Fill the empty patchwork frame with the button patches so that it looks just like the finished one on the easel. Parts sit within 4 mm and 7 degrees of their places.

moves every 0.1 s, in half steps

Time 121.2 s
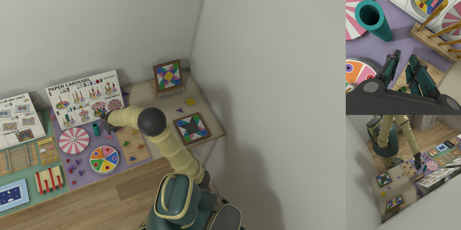C559 R442894456484597520577500564025e504743389

R455542490498476501500
R478536495498484501500
R493524499
R499512498
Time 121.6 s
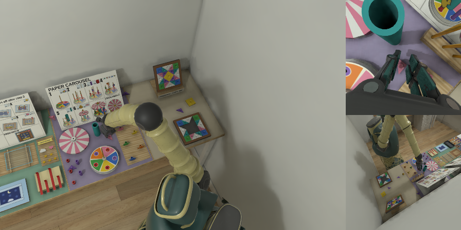C559 R438901455482597518571500571025e501747397

hold
hold
hold
hold
hold
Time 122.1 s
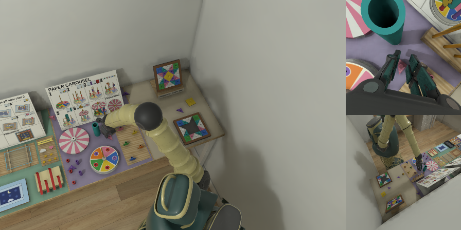C559 R438901455482597518571500571025e501747398

R500508500
R502518499
R502518499
R502512499
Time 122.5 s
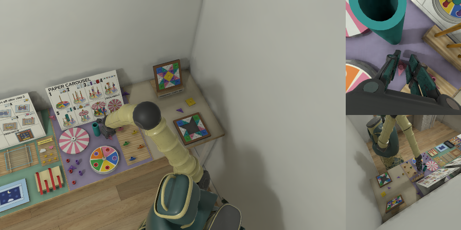C559 R438904455482597518571500571025e499749399

R502508499
hold
hold
R500500500500500500475
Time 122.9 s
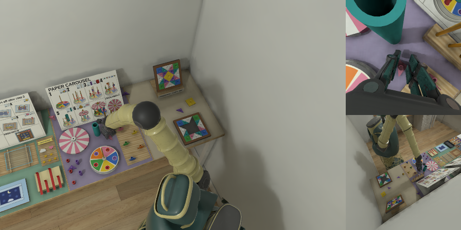C559 R438905455482597518571500571025e499749400

hold
hold
hold
hold
hold
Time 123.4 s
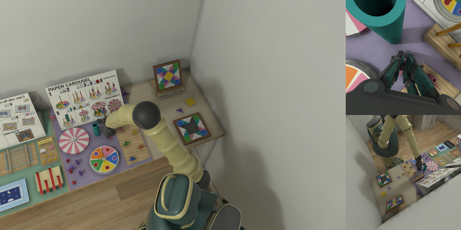C559 R438905455482597518571500571011e499749400

R499484498
R502468499
R513448500
R529436504e547466469
